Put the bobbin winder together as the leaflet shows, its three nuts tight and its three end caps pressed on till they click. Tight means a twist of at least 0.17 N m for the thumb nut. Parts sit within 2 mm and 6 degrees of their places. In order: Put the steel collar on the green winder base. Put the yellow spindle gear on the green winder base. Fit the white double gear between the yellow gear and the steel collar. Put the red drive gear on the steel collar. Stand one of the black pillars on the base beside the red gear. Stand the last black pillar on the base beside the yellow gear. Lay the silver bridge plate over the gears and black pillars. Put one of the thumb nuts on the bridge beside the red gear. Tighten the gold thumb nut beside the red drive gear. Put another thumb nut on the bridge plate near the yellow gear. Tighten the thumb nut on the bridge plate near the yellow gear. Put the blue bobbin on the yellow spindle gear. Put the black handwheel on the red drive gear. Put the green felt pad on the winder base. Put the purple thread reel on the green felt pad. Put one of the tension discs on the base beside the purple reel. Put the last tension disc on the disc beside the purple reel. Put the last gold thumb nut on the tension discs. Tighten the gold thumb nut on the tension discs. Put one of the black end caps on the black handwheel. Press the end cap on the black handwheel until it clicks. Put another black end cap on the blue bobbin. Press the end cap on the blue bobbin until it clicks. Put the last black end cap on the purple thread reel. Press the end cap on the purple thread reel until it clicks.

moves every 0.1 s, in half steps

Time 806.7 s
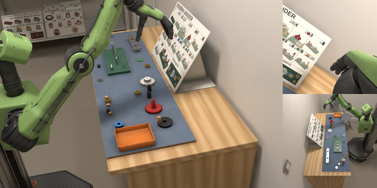C534 R505619525500600500598500518096t515488623i521606624m504606625r487607622e439625495

hold
hold
Ri501500500r500489501
Ri502500500m501500500r500458494
Rm502500500r502437467
Rm502500500r503451448
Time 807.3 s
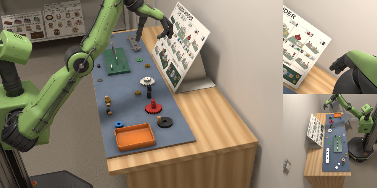C534 R505619525500600500598500518096t515488623i523605624m505606625r489549601e439625495

Ri501500500r502480459
Rr501497481
Rr500499493
Rr500500495
R500498500r500501496
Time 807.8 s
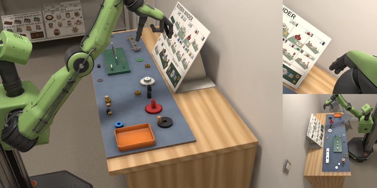C534 R505619525500600500598500518096t515488623i524605624m506606625r490540567e439625495

R500492500e500494500
R500486500e502486499
R500478500e502478499
R500472500e500472500
R500464500e500464500
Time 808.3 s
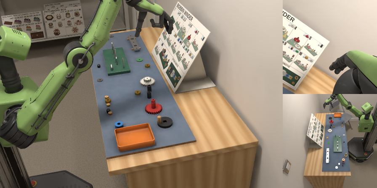C534 R505614525500600500598500518096t515488623i524605624m506606625r490540566e439621495

R501458502e496456500
R501450502e491446500
R500446500e488440497
R500444500e488440497
R500448500e493448499
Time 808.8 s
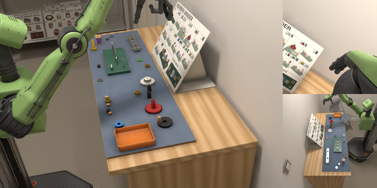C534 R505600525501600500598499517096t515488623i524605624m506606625r490540566e437607495

R501448502e497452499
R503452501e500456500
R503450501e497452499
R503452501e498454501
R501452502e500454500
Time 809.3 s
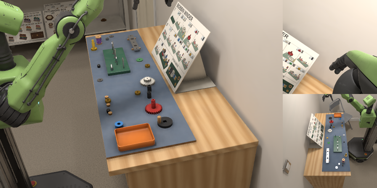C534 R505588525501600500598499517096t515488623i524605624m506606625r490540566e437594495

R501452502e500454500
R501452502e498454501
R501450502e497452499
R501450502e497452499
R502452499e502456499
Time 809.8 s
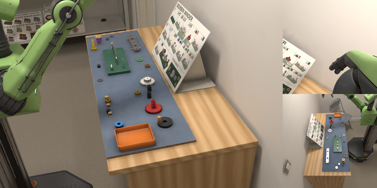C534 R505575525501600500598499517096t515488623i524605624m506606625r490540566e437581495

R502452499e502456499
R503452501e500454500
R501450502e497452499
R501450502e497452499
R501450502e497452499
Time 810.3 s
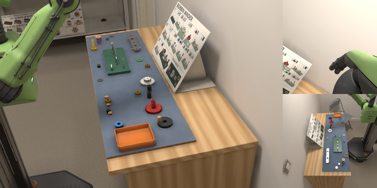C534 R505563525501600500598499517096t515488623i524605624m506606625r490540566e437569495

R503452501e500454500
R502452499e500454500
R500454500e502456499
R501450502e500454500
R501450502e497452499
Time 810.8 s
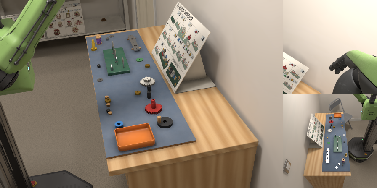C534 R505550525501600500598499517096t515488623i524605624m506606625r490540566e437557495

R501450502e497452499
R500452500e500454500
R503452501e500454500
R503452501e500454500
R503452501e500454500
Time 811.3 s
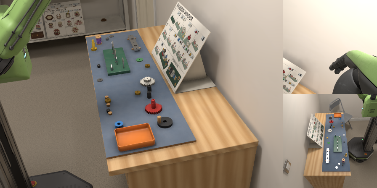C534 R505538525501600500598499517096t515488623i524605624m506606625r490540566e437544495

R500452500e500456500
R500456500e504460500
R500462500e512468503
R503470501e512476503
R503478501e507480501
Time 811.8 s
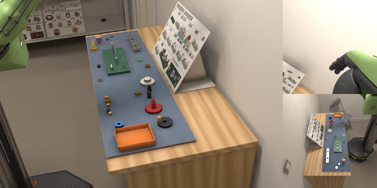C534 R505528525500600500598500518096t515488623i524605624m506606625r490540566e439534495

R500484500e500486500
Re500492500
R497496499
hold
hold
R500512491501504506500t500505501i500492501m500495500
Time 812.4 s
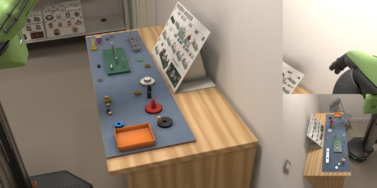C534 R505527525500600500598500518096t515488623i524605624m506606625r490540566e439533495

R502526481502508514500t500512501i500485501m500488500
R509546467502512523500t500512501i500486500m500488500
R517560457500516529500t500513500i500489500m500488500
R519568451499518531500t500512500i500488500m500488500
R515568451501520530500t500513500i500488500m500488500
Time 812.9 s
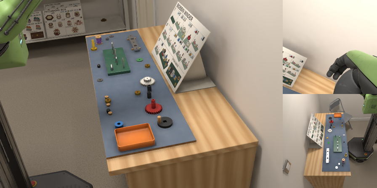C534 R507541515476597502597523504061t515508624i524582625m506586625r490540566e443534491

R517570450502520528500t500512500i500488500m500488500
R522576448504520527500t500511500i500495500m500488500
R529580445505520524500t500509500i500495500m500495500
R536584444506520522500t500502500m500495500
R536586444505520520500t500502500
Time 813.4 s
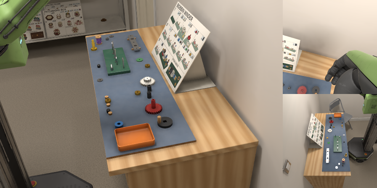C534 R514561501456589512589545488037t515520624i524572625m506573625r490540566e449538483

R531588444504518518500t500505499i500497499m500496499
R527586444504520518500t500502500i500499500m500499500
R522586443504520518500t500504500i500498500m500497500
R520588442502520519500t500499500i500501500m500501500
R517590441502520519500i500501500m500501500
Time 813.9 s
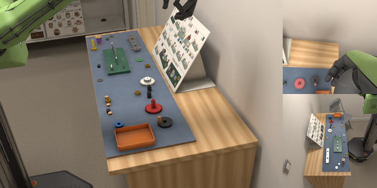C534 R520584485445580524576560475032t515524624i524570625m506571625r490540566e457550473

R513590441500522520500t500498500
R507590439499522518500
R503590439499522518500
R496588440499522518500
R492590440498524519500
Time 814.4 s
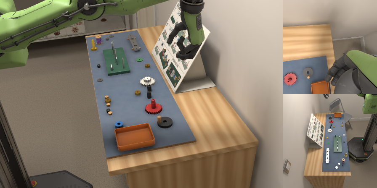C534 R520608470438570536558572461034t515523624i524571625m506572625r490540566e462563464

R489588439496524520500
R487588438495524518500
R482588438495524518500
R475586437493524519500
R471584438493526519500
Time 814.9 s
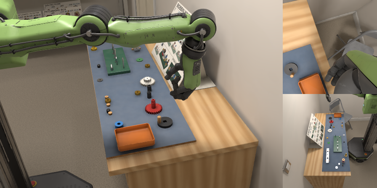C534 R515631453436561547534578447034t515523624i524571625m506572625r490540566e465578455

R469582437491526519500
R465580439491526518500
R462582438489526518500
R462578438487526515500
R480576439481518507500
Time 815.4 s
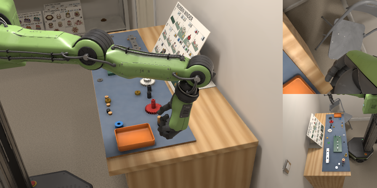C534 R506652437440556557508575434034t515523624i524571625m506572625r490540566e463591445

R499570441477510493500
R517552446474504481500
R525528453473500475500
R524512460473496471500
R518506467473494471500
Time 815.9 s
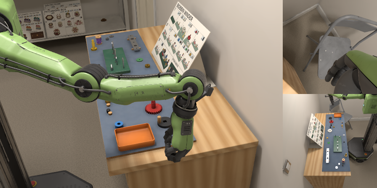C534 R511663424454579542520555419034t515523624i524571625m506572625r490540566e458615441

R512502474476494472500
R507498481476492472500
R499492489476490472500
R490488498478488473500
R484486508478486473500
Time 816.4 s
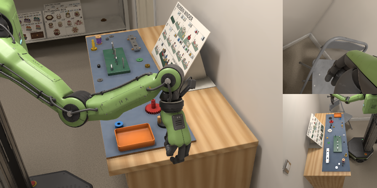C534 R512662419474595520538529412034t515523624i524571625m506572625r490540566e447633436

R478484515480484472500
R472482524481482473500
R464478532484480474500
R455476541484478474500
R447476547486476474500
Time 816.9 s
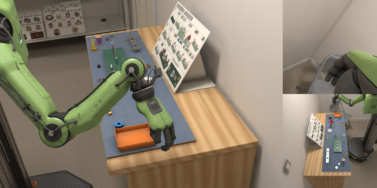C534 R503657426498600501558502419034t515523624i524571625m506572625r490540566e431647430

R438476553488476475500
R434478553490478478500
R441500530493488490500
R452526500496500500500
R469538481497508508500
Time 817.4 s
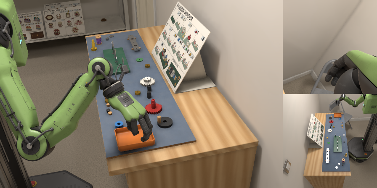C534 R488657432510599493566489426034t515523624i524571625m506572625r490540566e415653424

R484534474499512512500
R494522483
hold
hold
hold
B500500501
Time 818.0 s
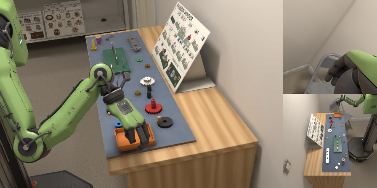C534 R487661429505600493563491423034t515523624i524571625m506572625r490540566e412653423

B500500505
B500500512
B500500519
B500500525
R501500502 B500500530
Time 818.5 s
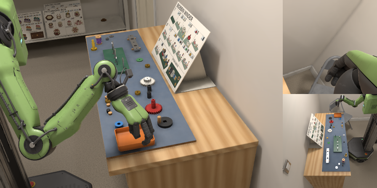C534 R491661436505600493567491426034t515523624i524571625m506572625r490540566e417653425

B500500536
B500500542
B500500548
R499498503 B500500553
B500500557
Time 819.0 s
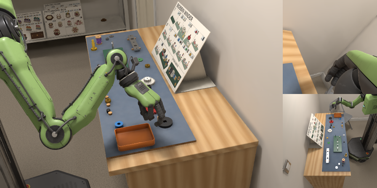C534 R500661458506600494578492438034t515523624i524571625m506572625r490540566e429653436

R501500502 B500500562
B500500566
B500500570
B500500574
B500500577
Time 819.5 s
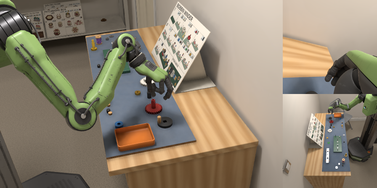C534 R508661495507600496591492459034t515523624i524571625m506572625r490540566e444653456

B500500580
B500500583
B500500585
R499498503 B500500587
B500500587
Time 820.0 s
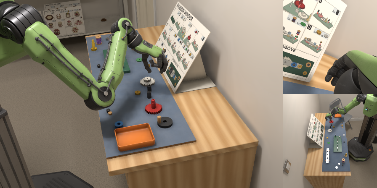C534 R504661541508600498599492488034t515523624i524571625m506572625r490540566e455653485

B500500588
R498500501500500500500 B500500588
B500500589
B500500588
B500500587
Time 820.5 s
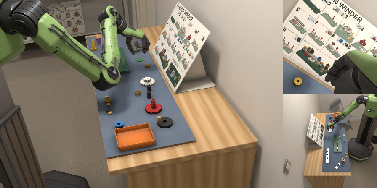C534 R486661587508600501598492520034t515523624i524571625m506572625r490540566e457653518

B500500585
B500500583
B500500581
B500500578
R500500500 B500500575
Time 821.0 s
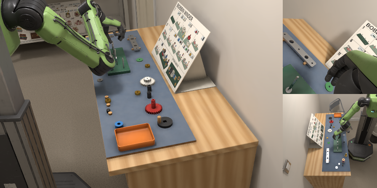C534 R456661622507600503587492548034t515523624i524571625m506572625r490540566e449653547

B500500571
B500500567
B500500563
B500500558
R499500498 B500500553
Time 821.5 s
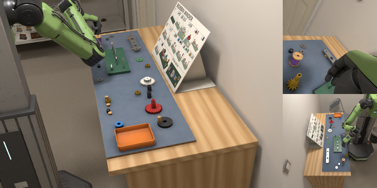C534 R425661642507600505573492568034t515523624i524571625m506572625r490540566e437653568

B500500548
B500500543
B500500537
R500500500 B500500531
R502500499 B500500525
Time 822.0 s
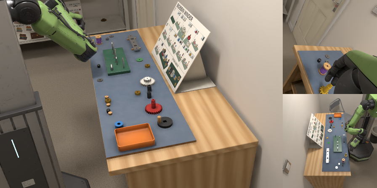C534 R404661651506600506562492578034t515523624i524571625m506572625r490540566e426653580

B500500519
B500500513
hold
B503500502
B510500500
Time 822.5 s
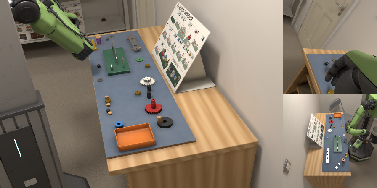C534 R398661653506600506559492580034t515523624i524571625m506572625r490540566e423653583

B521500499
B532500499
R498502505 B541500500
B549500500
R501500502500502500500 B557500500
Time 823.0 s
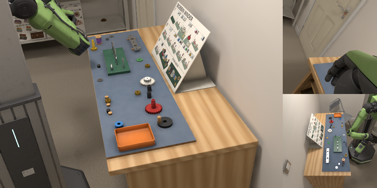C534 R391661669506600506559491580034t515523624i524571625m506572625r490540566e416653599

B563500500
B567500500
B569500500
B570500500
B569500500
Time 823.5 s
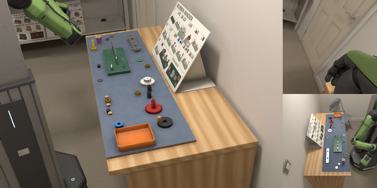C534 R376661701506600506559492580034t515523624i524571625m506572625r490540566e401653631

B567500500
B563500500
B557500500
B549500500
B541500500
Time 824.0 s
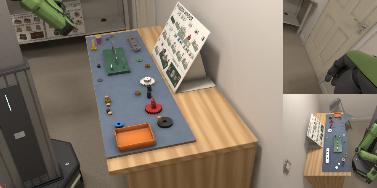C534 R363661730506600506559492580034t515523624i524571625m506572625r490540566e388653659

R500498496 B531500500
B521500500
B510500500
B503500496
B500500485
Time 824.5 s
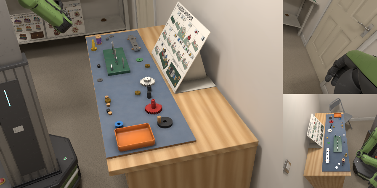C534 R359661739506600506560492580034t515523624i524571625m506572625r490540566e384653668

B499500471
B500500458
R502500499 B500500446
R502500499 B500500436
R502500499 B500500429
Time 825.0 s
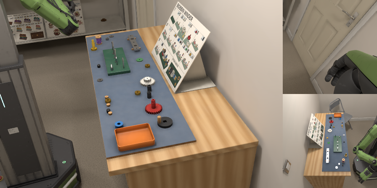C534 R382661729507600505572491569034t515523624i524571625m506572625r490540566e396653656

B500500425
B500500422
B500500423
B500500426
B500500431
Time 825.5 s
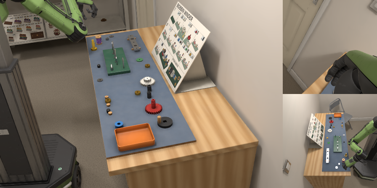C534 R418661706508600503588491547034t515523624i524571625m506572625r490540566e410653632

B500500439
B500500449
B500500461
B500500474
R498500501 B500500488
